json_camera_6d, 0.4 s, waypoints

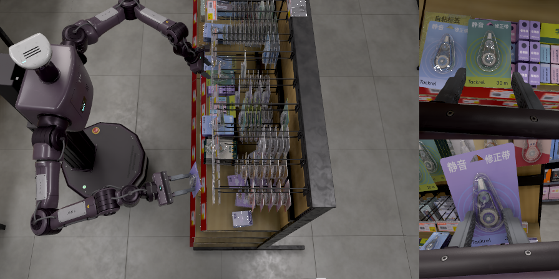R -70 152 1307, 94 -18 28, 26 94 -24, 40. L -6 -334 1799, 54 32 78, 0 93 -38, 64. Base. Camera 2490, 2 -37 -93
{"right": {"position": [-0.070, 0.152, 1.307], "rotation": [0.220, -0.301, -0.928, 0.256, 0.936, -0.243], "gripper": 0.040}, "left": {"position": [-0.006, -0.334, 1.799], "rotation": [0.842, -0.203, -0.500, 0.001, 0.927, -0.375], "gripper": 0.064}, "base": [0.000, 0.000, 0.000]}

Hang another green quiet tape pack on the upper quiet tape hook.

{"right": {"position": [-0.070, 0.152, 1.307], "rotation": [0.219, -0.301, -0.928, 0.257, 0.935, -0.242], "gripper": 0.033}, "left": {"position": [0.014, -0.332, 1.809], "rotation": [0.843, -0.205, -0.497, 0.008, 0.929, -0.371], "gripper": 0.064}, "base": [0.000, 0.000, 0.000]}
